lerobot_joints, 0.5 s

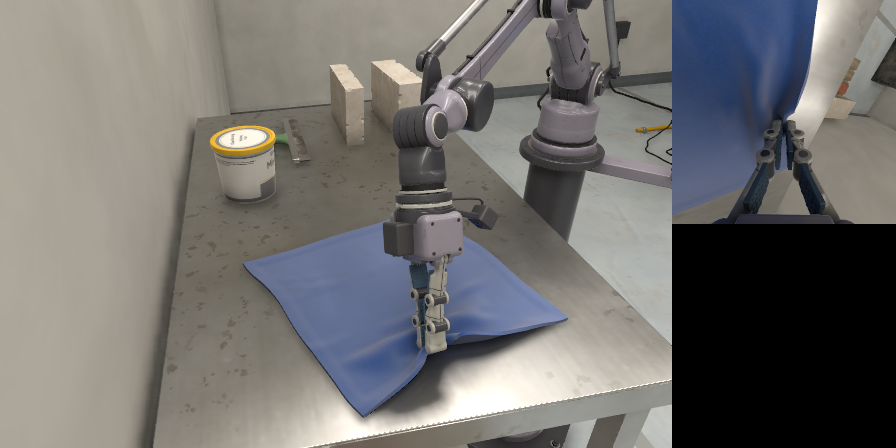R joints 4 51 108 18 73 23, 691 24 31, 32 28 -91, 42 81 40, 4. Camera 1103 192 460, -69 -50 -53, -57 82 -3
{"j1.pos": 3.9, "j2.pos": 51.1, "j3.pos": 108.3, "j4.pos": 18.1, "j5.pos": 72.5, "j6.pos": 22.7, "grip.pos": 3}

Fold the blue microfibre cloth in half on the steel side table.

{"j1.pos": 12.8, "j2.pos": 49.1, "j3.pos": 120.7, "j4.pos": 42.3, "j5.pos": 70.6, "j6.pos": 11.1, "grip.pos": 1}
